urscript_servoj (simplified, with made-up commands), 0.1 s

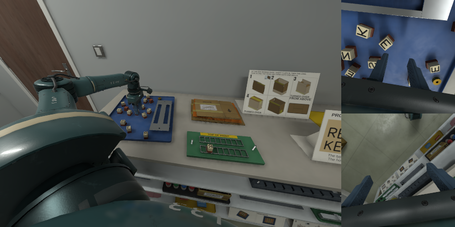R joints -4 110 27 126 -61 96 -137, 306 -329 1148, 0 0 -100, 0 100 0, 110. L joints 88 88 -98 79 -88 81 -67, 368 605 946, 0 0 -100, -84 -54 0, 40. Torso joints 430. Base. Head 44 38. Camera 91 60 1371, 57 55 -61, 70 -72 0
right: servoj([-0.0716, 1.9112, 0.4756, 2.1959, -1.0618, 1.6728, -2.3936])
right: rq_move(0)
left: servoj([1.5435, 1.5427, -1.7066, 1.3840, -1.5376, 1.4099, -1.1665])
left: rq_move(163)
set_torso([0.430])
set_base([0.000, 0.000, 0.0000])
set_head([0.7688, 0.6618])

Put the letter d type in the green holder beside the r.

right: servoj([-0.0723, 1.9120, 0.4758, 2.1957, -1.0617, 1.6725, -2.3936])
left: servoj([1.5119, 1.5147, -1.6927, 1.1558, -1.5024, 1.4041, -1.3811])
set_base([0.000, 0.000, -0.0002])
set_head([0.7662, 0.6619])
